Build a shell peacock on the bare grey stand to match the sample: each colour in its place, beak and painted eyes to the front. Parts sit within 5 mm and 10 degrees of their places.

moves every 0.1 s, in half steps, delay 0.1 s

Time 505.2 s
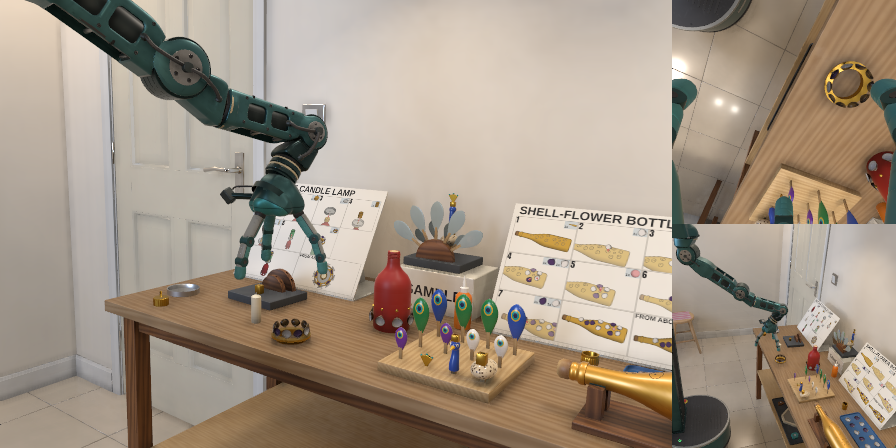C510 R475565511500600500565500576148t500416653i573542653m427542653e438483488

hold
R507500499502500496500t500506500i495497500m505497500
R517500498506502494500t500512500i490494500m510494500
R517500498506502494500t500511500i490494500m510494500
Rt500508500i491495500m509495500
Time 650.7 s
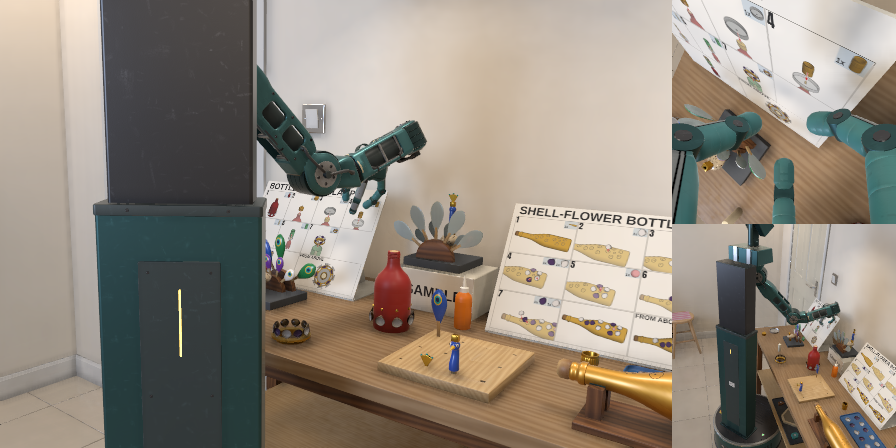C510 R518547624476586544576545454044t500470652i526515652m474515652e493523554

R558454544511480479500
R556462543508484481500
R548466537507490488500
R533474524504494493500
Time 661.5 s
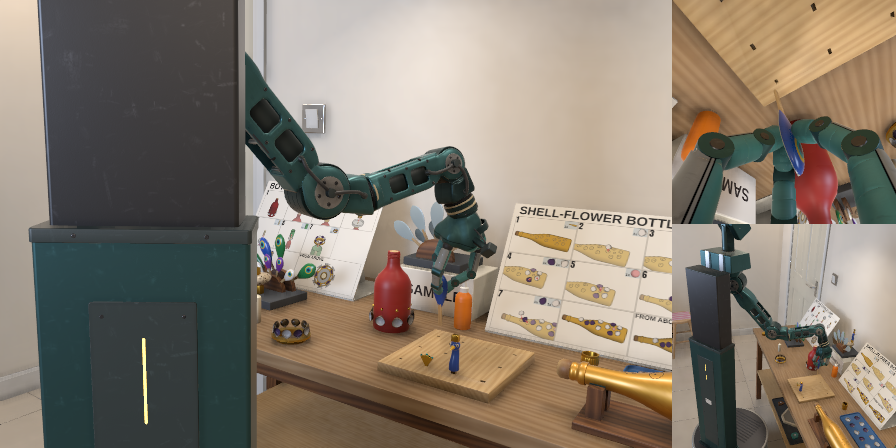C510 R556576535478596517403476510003t500493650i514508652m493504651e495528497

R504406543503500506500t500509495i480489488m516492489
R499408549505500507500i480489488m516492489
R492412557505500507500i480489488m516492490
R486418560504502509500i480489488m516492490
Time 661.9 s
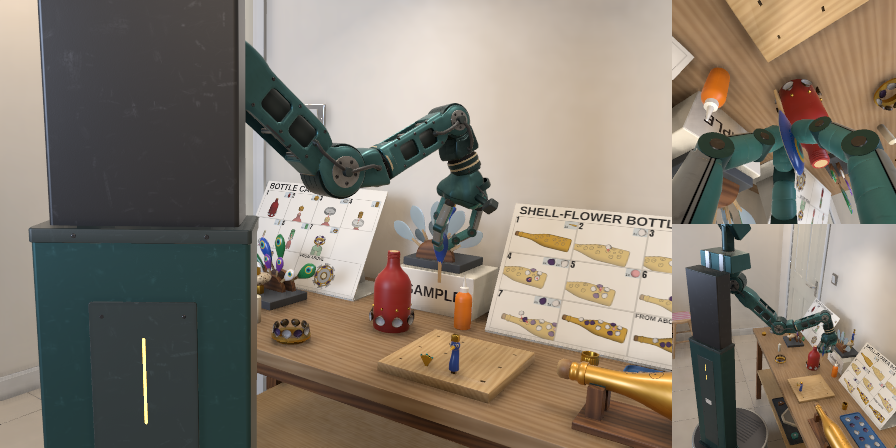C510 R556555545474595520404472509003t500493650i514508652m493504651e502518504

R472430566506502510500i480490488m517493490
R458444571508500511500i480490487m517493489
R444464572508500511500i480490487m517493489
R433484571506502510500i480490488m517493489
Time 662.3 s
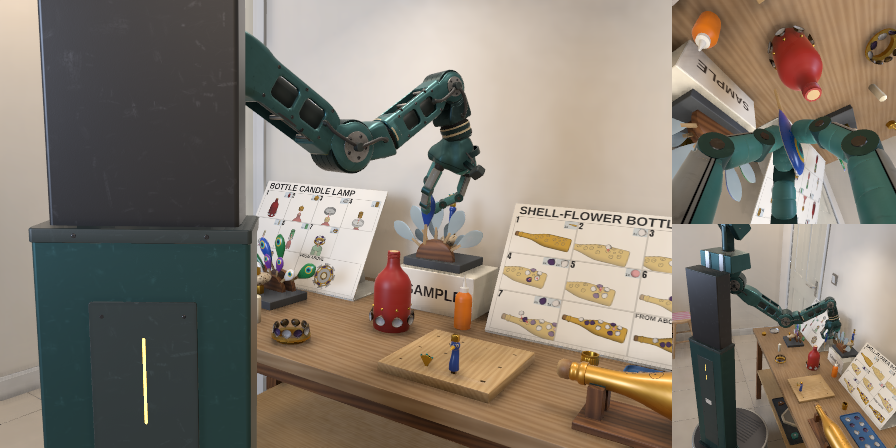C510 R549541560468591525407465508003t500493650i513508652m494504651e502510513

R424504566506502510500i480490488m517493489
R418518561508500511500i480490488m517493489
R415528557508500511500i480490488m517493489
R417532553506502510500i480490488m517493489
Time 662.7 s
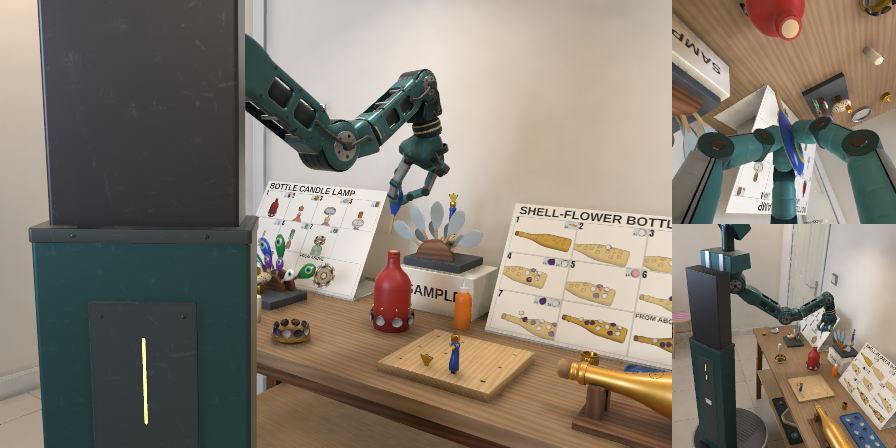C510 R532543575461587529410457507003t500493650i513508652m494504651e494514518

R417538549506502510500i480490488m517493489
R417542546507500508500i480490488m517494489
R417544546507500508500i480490488m517494489
R417544546506502510500i480490488m517494490
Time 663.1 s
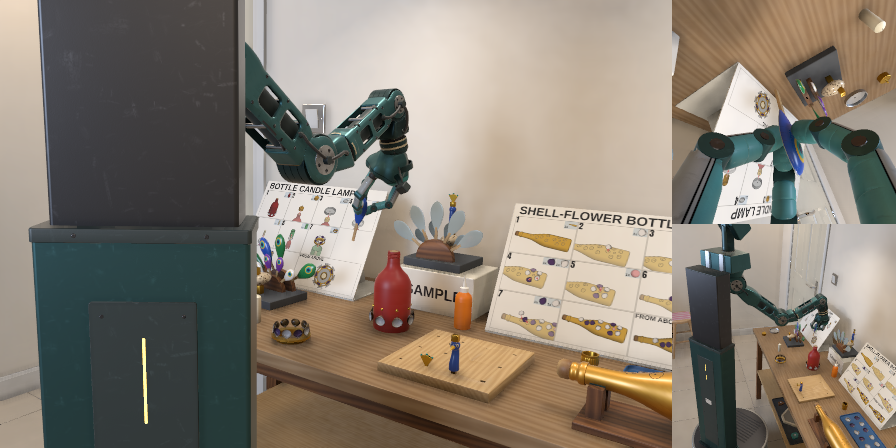C510 R513551586456583534413451506003t500493650i513508652m494504651e484521520

R417544544506502510500i480490488m517494490
R417544544508502511500i479490488m517494490
R418544547510500512500i479490487m517494489
R423544547510500512500i479490487m517494489
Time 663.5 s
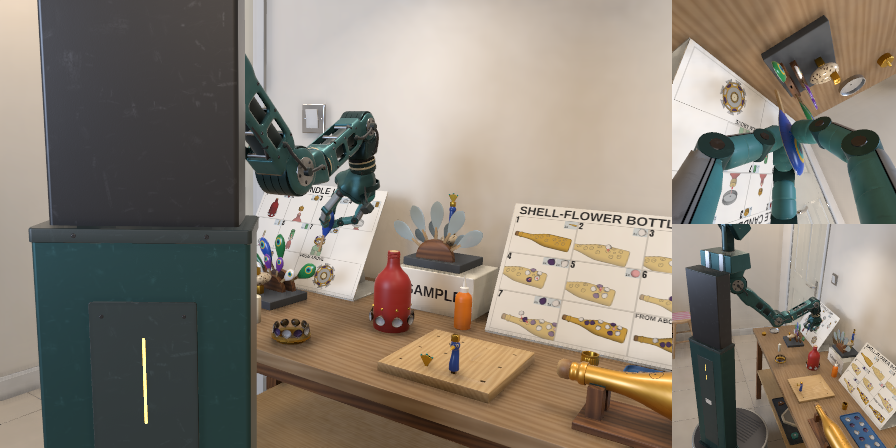C510 R495561596450577538417444504003t500493650i513508652m494504651e475525521

R439546542506502510500i479490487m517494489
R455548533505502507500i479490488m517495490
R473538522i479490488m517495490
R485526510i479490487m517495489
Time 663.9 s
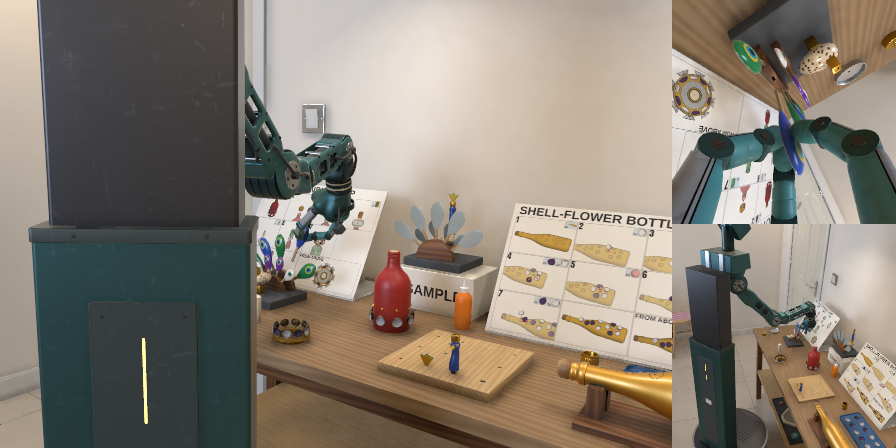C510 R482571605445572542421439502003t500493650i514508652m494504651e471526522

R494512503t500508496i479490487m517495490
Ri479490487m517495490
Rt500511494i479490487m517495490
Ri479490487m517495490
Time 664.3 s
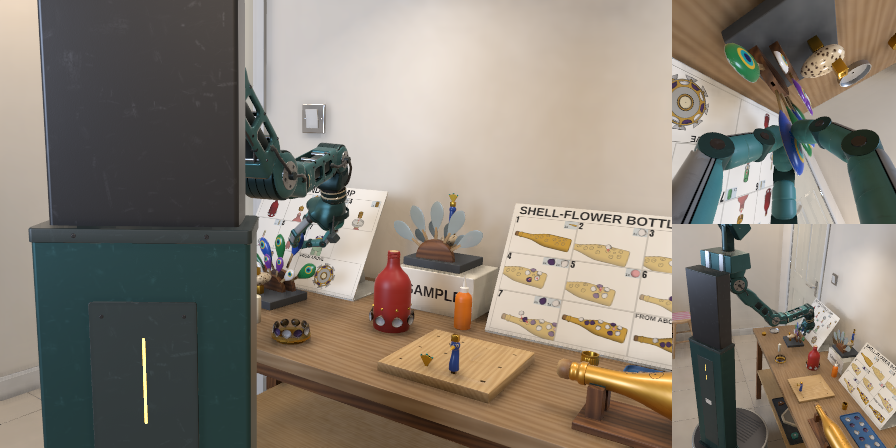C510 R481573606445572542421439502003t500493651i514508652m494504651e471526522

Ri479490487m517495490
R502504501500496500500i479490487m517495490
R502508501501490498500i479490487m517496490
R504510502501490498500i479490487m517496490
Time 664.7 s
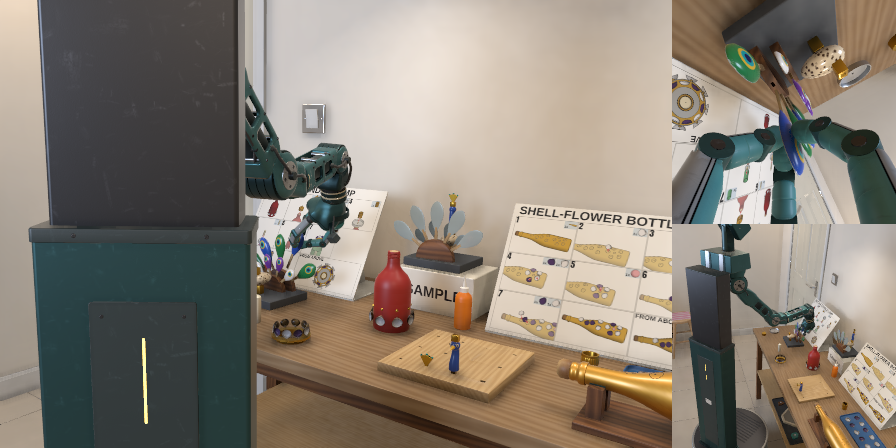C510 R481574606444572541421439500003t500494650i514508652m494504651e471525523

R501510503501494498500i479490487m517496490
R498510504i479490487m517496491
R495510502i479490487m517496491
R495508504i479490487m517496491
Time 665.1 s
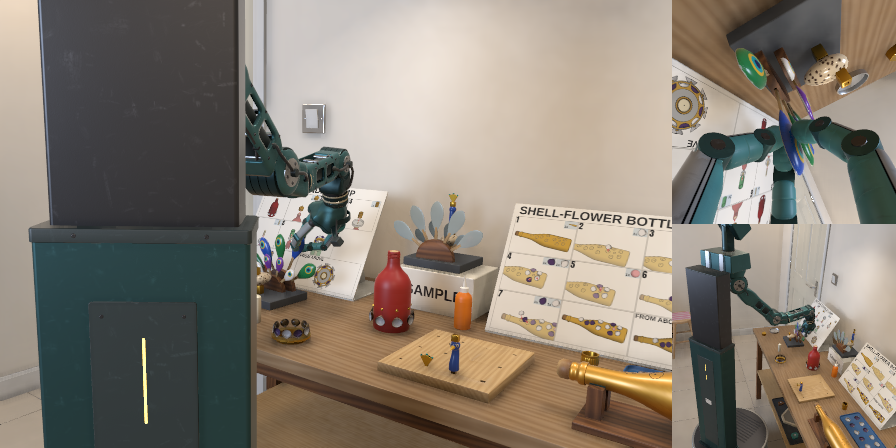C510 R481576607443573539420440496003t500494650i514508652m494504651e471525524

R495510504i479490486m517496490
R496510503t500511493i479490487m517496490
R496510503i479490487m517496490
R496510503i479490487m517496490
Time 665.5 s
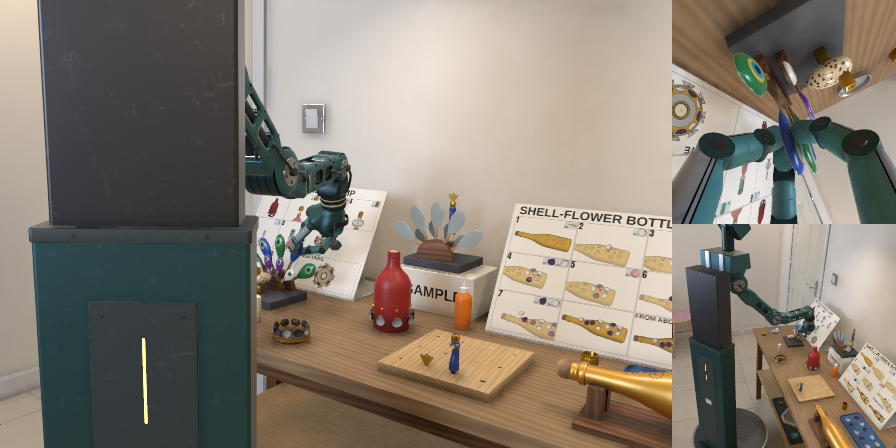C510 R480578607444573539420440496003t500494650i513508652m494504651e471524524

R496510503i479490487m517496490
R495510504i479490487m516496490
R496506503i479490487m516496491
Ri479490487m516496491
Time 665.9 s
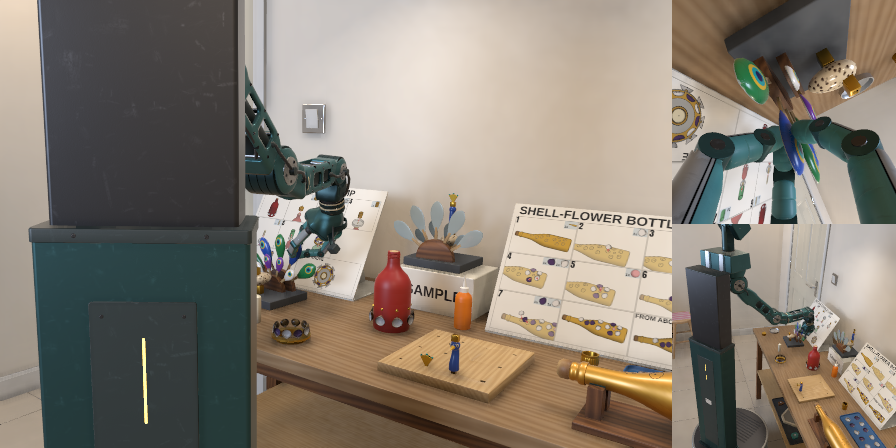C510 R479581608443573539420440496003t500494650i513508652m494504651e471524525

Ri479490487m516496491
Ri479490487m516496491
Rt500510494i481491489m514496492
Rt500505498i491496496m507499497
Rt500499500i500500501m499500500
Ri501500500
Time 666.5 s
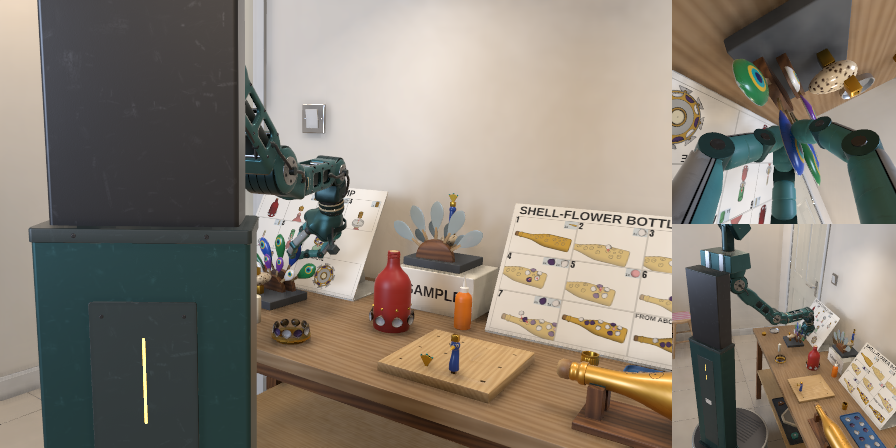C510 R479581608444573539420440496004t500493651i514508652m493504651e471524525

Rt500498499i501500499m499501499
Rt500498500i501501499m498501500
Rt500497500i502501499m497502500
Rt500488501i508505500m488507501
R500500500t500487501i508505500
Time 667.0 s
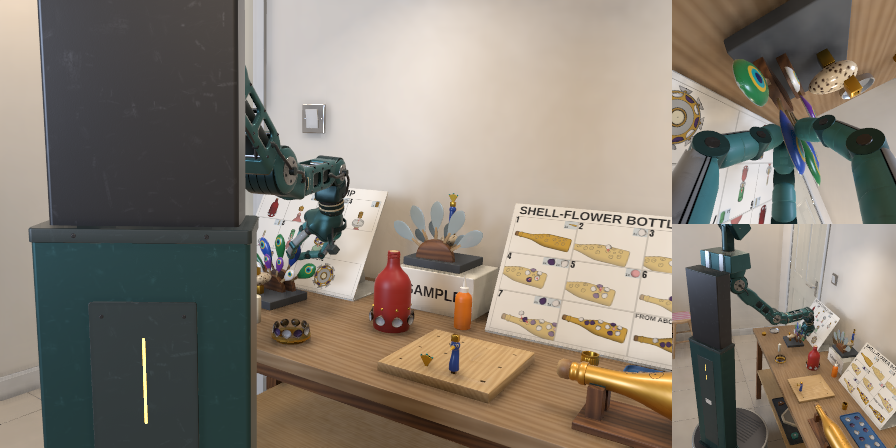C510 R479581608444573539420440496012t500489651i517510652m490506651e471524525

Rt500490501i505503500
Rt500495501i500500501m496502501
R504494497i498499501
R508484493i498499500
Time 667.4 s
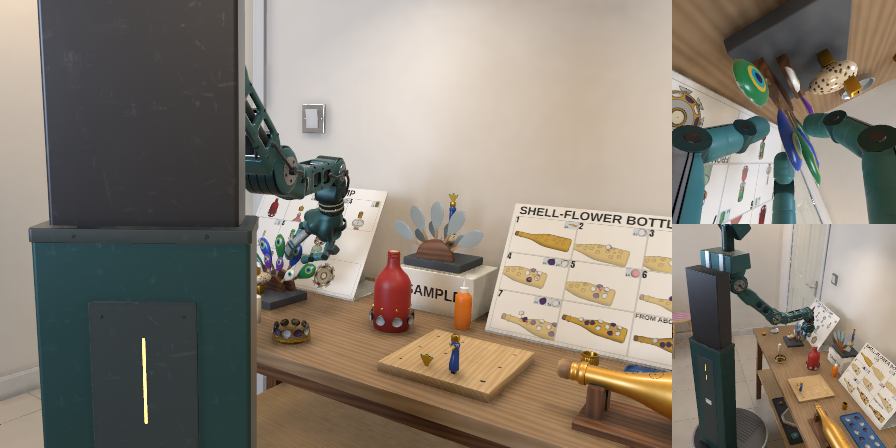C510 R480580608444573539420440496033t500477652i523513653m480512652e471524525

R514472478498498499500
R522464459497498496500
R528468435497500494500
R526480412493500492500t500498500i501500500m498501500
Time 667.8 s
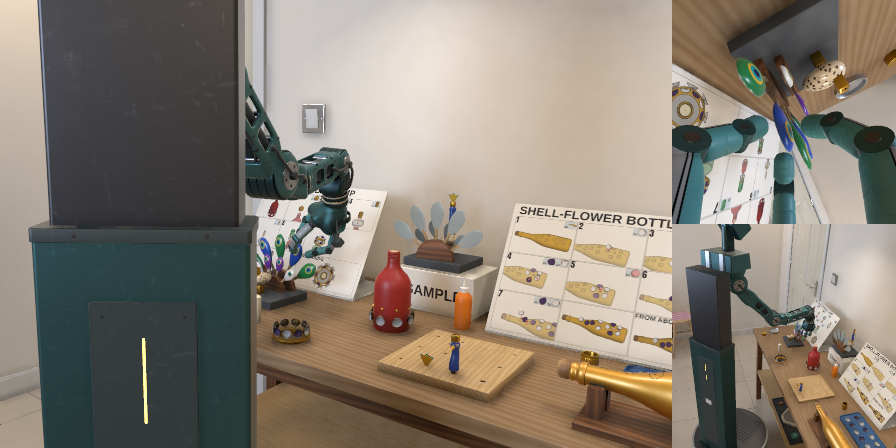C510 R483574602445574538419442497032t500476652i522512652m479512652e471529519

R527490399491500491500t500493500i506503500m494504500
R526498396491500491500t500489500i509505500m491505500
R526506396492500489500
R528510397490498488500m495503500
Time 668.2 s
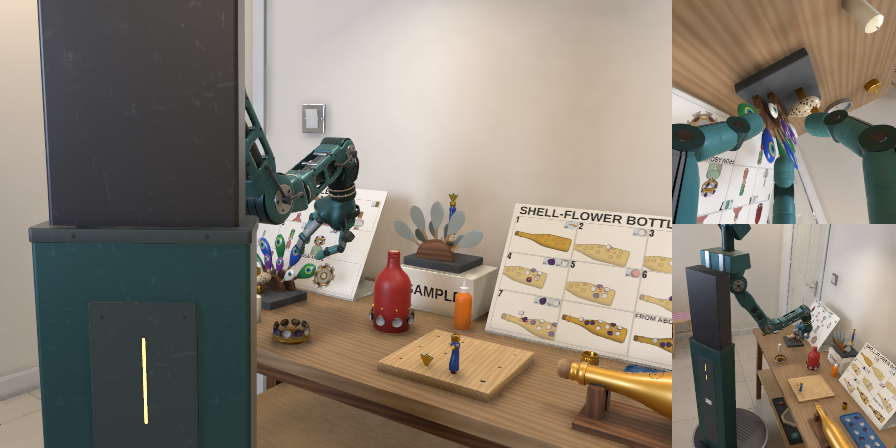C510 R489572580451580535415448501048t500467652i528516652m473516653e468538505

R529510398489498487500
R531508399490500488500
R536508399490500488500
R539506401489500487500
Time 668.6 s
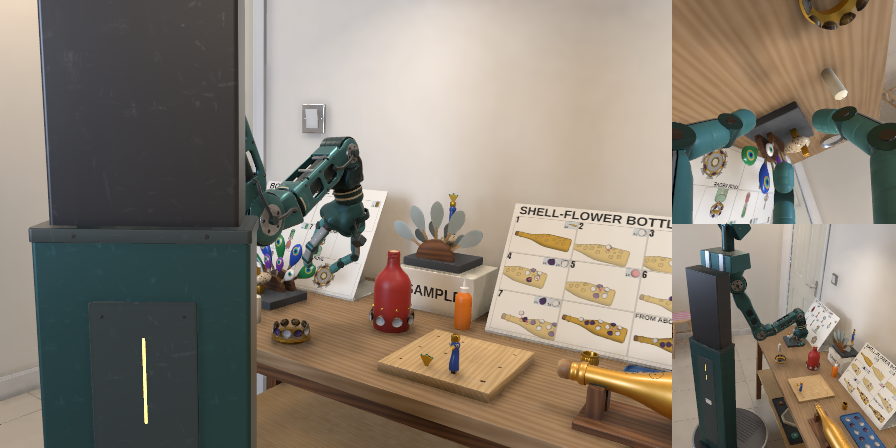C510 R496574557459587529410456504054t500465652i530518652m469518653e465544493

R543504403488500484500
R546504405488500484500
R550502406488500484500
R555502409488500484500
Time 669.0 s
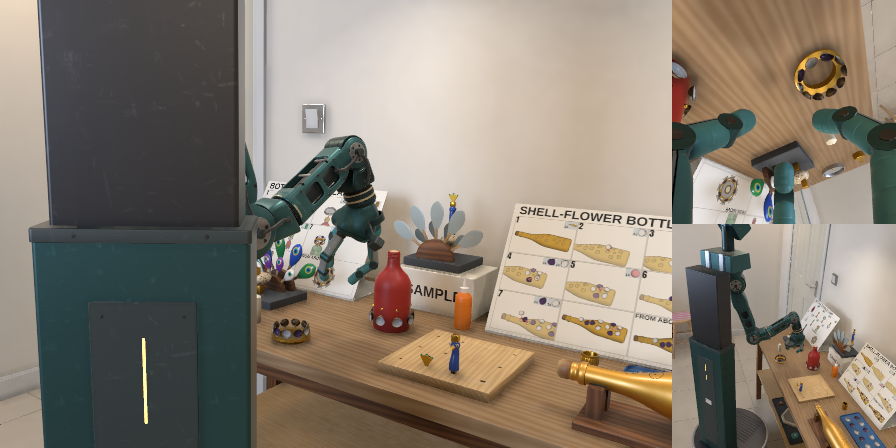C510 R506575535469593522406467507054t500465652i530518652m469518653e463546484

R558502413490500485500
R561502415490500485500
R566500418488500484500
R571500422488500484500
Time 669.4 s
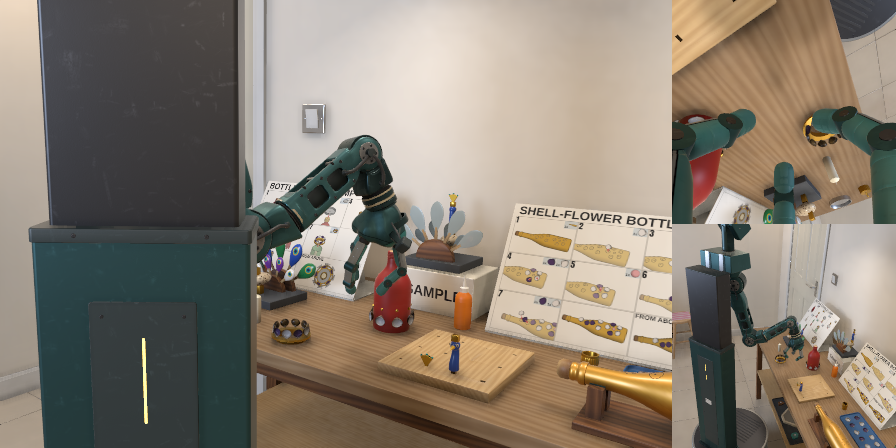C510 R519576515480597515403478510054t500465652i530518652m469518653e463547479

R575502427489500483500
R578504430489500483500
R581508437490500485500
R586512441490502485500
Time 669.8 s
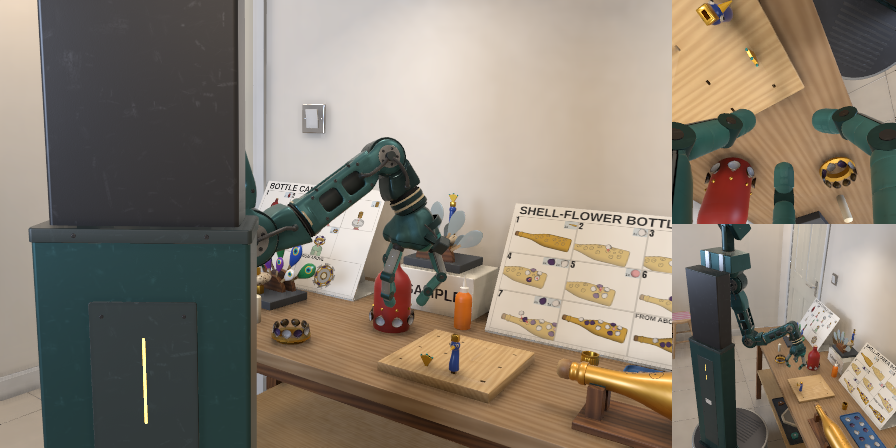C510 R535576499491599506401490511054t500465652i530518652m469518653e469546477

R580520452491502486500
R567530463492500489500
R543532478496500491500
R520528492498500495500
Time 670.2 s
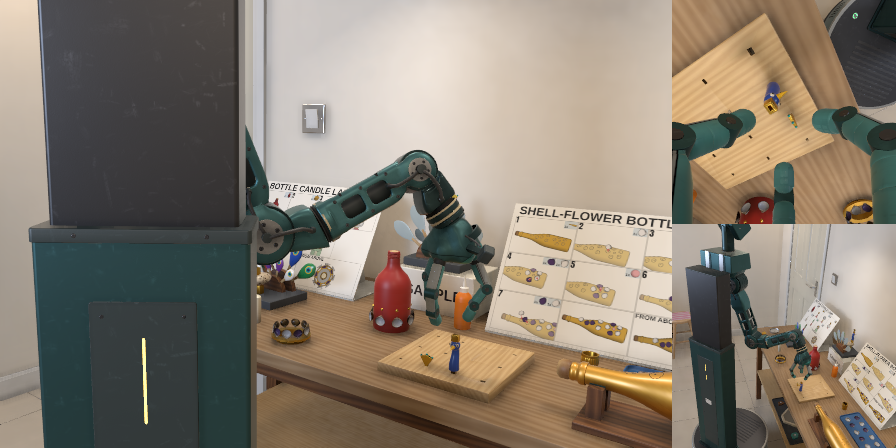C510 R552582488498600500401498512054t500465652i530518652m469518653e474544476

R504518500
hold
hold
hold
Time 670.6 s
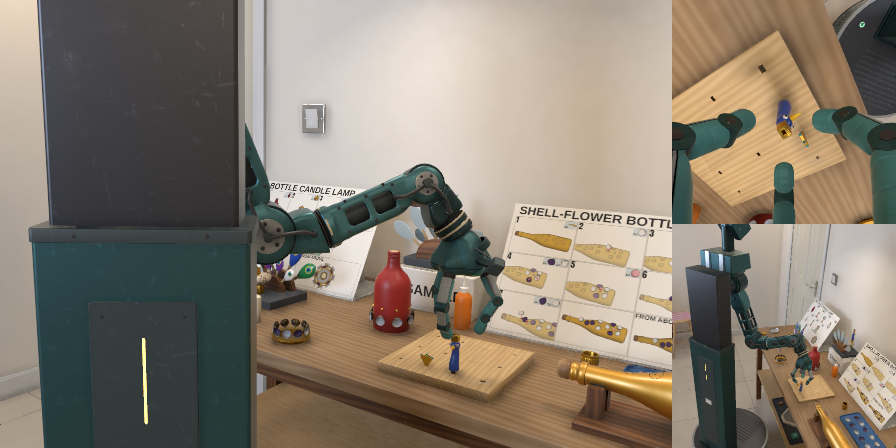C510 R553585488500600500401500512054t500465652i530518652m469518653e474544476

hold
R502512501
R500528500
R500546500
